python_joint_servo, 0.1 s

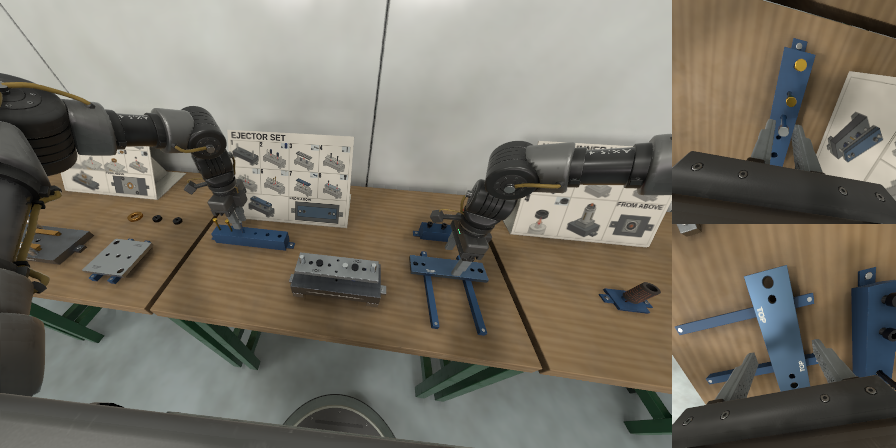R joints 108 34 -124 105 -64 9 -109, 519 -283 72, 0 0 -100, 100 -5 0, 76. L joints 109 34 -127 85 -65 18 47, 586 345 93, 0 0 -100, 100 -5 0, 24. Torso joints 733. Base. Camera 131 7 580, 69 6 -72, 9 -100 0
right.servo_j([1.892, 0.599, -2.170, 1.824, -1.109, 0.155, -1.910])
right.gripper.move(0.076)
left.servo_j([1.907, 0.590, -2.224, 1.478, -1.137, 0.319, 0.813])
left.gripper.move(0.024)
torso.move(0.733)
base.move(0.000, 0.000, 0.000)

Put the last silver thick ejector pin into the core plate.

left.servo_j([1.909, 0.590, -2.224, 1.478, -1.138, 0.320, 0.812])
left.gripper.move(0.021)
